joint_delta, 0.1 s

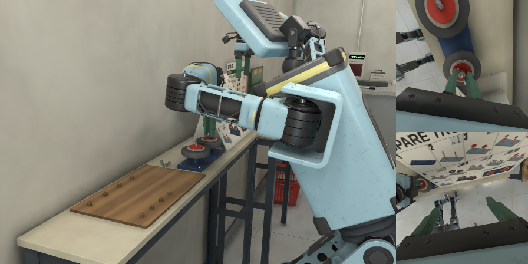R joints 17 129 44 113 -44 97 -135, 365 -300 285, 0 0 -100, 0 -100 0, 110. L joints 127 -2 -87 88 -82 93 -28, 424 -95 80, 0 0 -100, 88 -48 0, 20. Torso joints 379. Base. Camera -41 1190 421, 36 -90 -24, -93 -38 2

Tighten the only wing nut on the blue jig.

L489500512501487508237494 B500500500
